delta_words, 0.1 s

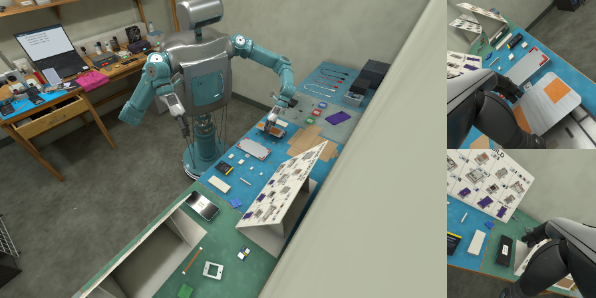R -186 547 638, 0 100 0, 49 0 -87, 96, tips 15 -12 123, 21 106 124, 4 106 125. L 250 789 886, 0 100 0, 59 0 81, 71, tips 16 -5 125, 21 -91 125, 4 -90 125. Base. Camera 846, -2 73 68, 100 2 0

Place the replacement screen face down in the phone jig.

R right 0 tipaway 0 L left 39 up 1 near 40 cw 1 close 15t500497500i500501500m500501500
